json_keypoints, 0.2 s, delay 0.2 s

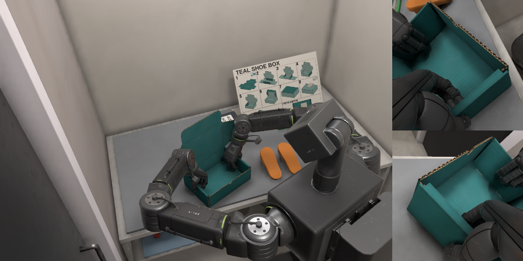R 522 -88 39, 5 -24 -97, -13 96 -24, 4, tips 14 31 104, 20 48 105, 3 47 103, -11 45 102, -23 47 91. L 510 128 58, 0 32 -95, -5 94 32, 18, tips 13 -29 104, 18 -59 105, 4 -60 104, -10 -58 101, -23 -54 92. Base. Camera -301 579 1203, 64 -38 -67, -57 -81 -9
{"right": {"points": [516.4, -59.8, 155.4, 524.0, -99.7, 41.9, 521.0, -76.8, 36.1], "thumb": [14.2, 31.2, 103.9], "index": [20.1, 47.9, 104.6], "middle": [3.2, 47.3, 102.5], "ring": [-11.0, 45.3, 101.9], "little": [-22.7, 47.4, 91.1]}, "left": {"points": [510.9, 89.0, 171.3, 509.4, 145.8, 64.0, 511.3, 110.3, 51.7], "thumb": [13.5, -29.1, 103.8], "index": [18.4, -58.5, 104.8], "middle": [4.1, -60.0, 103.9], "ring": [-10.2, -57.6, 101.2], "little": [-23.1, -53.7, 91.7]}, "base": [0.0, 0.0, 0.000]}

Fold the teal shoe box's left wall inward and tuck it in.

{"right": {"points": [518.2, -60.8, 145.9, 524.7, -100.4, 32.4, 522.2, -81.2, 27.3], "thumb": [17.6, 64.0, 85.1], "index": [16.6, 31.2, 97.1], "middle": [3.6, 42.7, 100.9], "ring": [-10.3, 41.0, 100.3]}, "left": {"points": [513.4, 89.8, 161.8, 510.7, 145.8, 55.3, 511.7, 127.4, 47.5], "thumb": [15.4, -58.2, 88.7], "index": [17.3, -39.7, 99.0], "middle": [4.2, -46.9, 101.3], "ring": [-10.0, -54.0, 100.8], "little": [-23.1, -53.1, 91.7]}, "base": [0.0, 0.1, 0.000]}
